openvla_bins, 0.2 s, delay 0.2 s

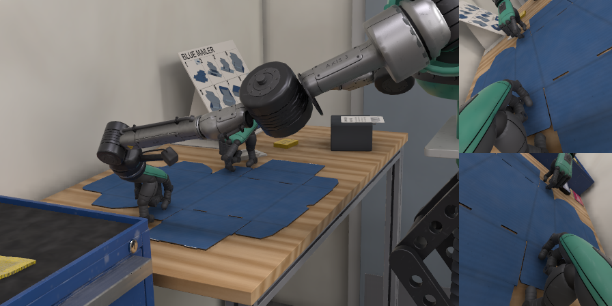R 27 45 1673, -1 98 21, -64 15 -75, 29, tips 16 16 107, 16 78 108, 6 43 74, -10 40 66, -22 39 60. L -147 131 1378, 7 94 33, -35 33 -88, 30, tips 16 -16 107, 16 -78 108, 6 -43 74, -10 -40 66, -21 -39 60. Base. Camera 484, -3 -96 -26

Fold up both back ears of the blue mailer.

127 124 124 128 128 128 77 128 128 128 128 128 128 128 128 128 128 128 128 128 128 128 129 122 129 128 128 129 80 128 128 128 128 128 128 128 128 128 128 128 128 128 128 128 128 128 128
